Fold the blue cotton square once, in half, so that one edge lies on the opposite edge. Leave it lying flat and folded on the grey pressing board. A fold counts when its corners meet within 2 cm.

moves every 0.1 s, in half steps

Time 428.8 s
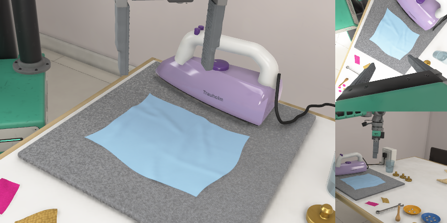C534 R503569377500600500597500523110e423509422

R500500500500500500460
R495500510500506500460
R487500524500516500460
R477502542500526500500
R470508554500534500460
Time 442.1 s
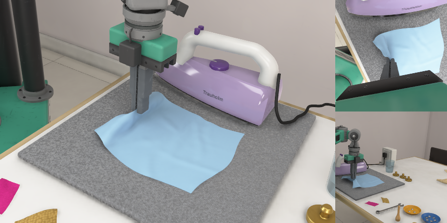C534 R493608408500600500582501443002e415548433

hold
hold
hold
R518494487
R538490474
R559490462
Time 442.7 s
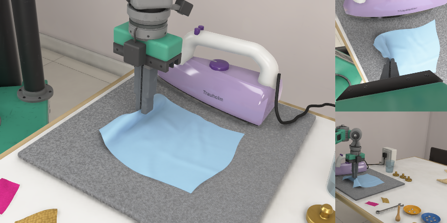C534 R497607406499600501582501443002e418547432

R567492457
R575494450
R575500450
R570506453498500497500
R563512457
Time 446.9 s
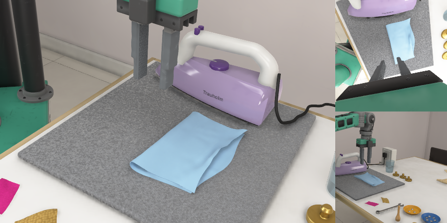C534 R499582391500600500582499443040e413525427

hold
hold
hold
hold
hold
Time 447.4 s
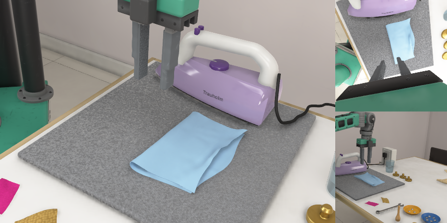C534 R499582391500600500582500443040e413525427

hold
hold
hold
hold
hold
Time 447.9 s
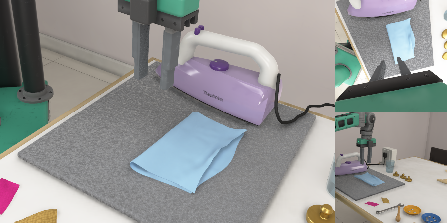C534 R499582391500600500582500443040e413525427

done
